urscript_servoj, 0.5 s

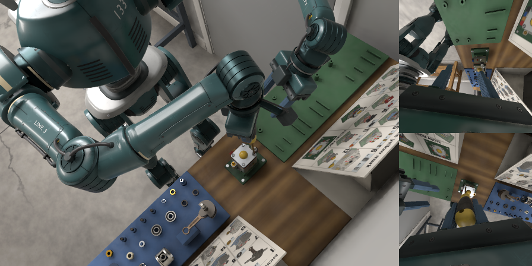R joints 96 -4 -81 70 -87 100 -136, 458 88 238, 0 0 -100, 50 -87 0, 33. L joints 65 58 -62 100 -68 87 108, 416 198 160, -22 -54 -81, 93 -38 0, 60. Torso joints 481. Base. Camera 692 -94 888, -42 14 -89, 66 72 -20
servoj([1.6790, -0.0614, -1.4154, 1.2138, -1.5199, 1.7448, -2.3714]) # right
rq_move(179) # right
servoj([1.1349, 1.0042, -1.0835, 1.7513, -1.1802, 1.5270, 1.8889]) # left
rq_move(116) # left
set_torso([0.481])
set_base([0.000, 0.000, 0.0000])

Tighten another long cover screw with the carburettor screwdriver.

servoj([1.6873, -0.0708, -1.4350, 1.1990, -1.5082, 1.7320, -1.4761]) # right
rq_move(255) # right
servoj([1.1349, 1.0038, -1.0835, 1.7503, -1.1803, 1.5273, 1.8884]) # left
set_base([0.000, 0.000, 0.0001])
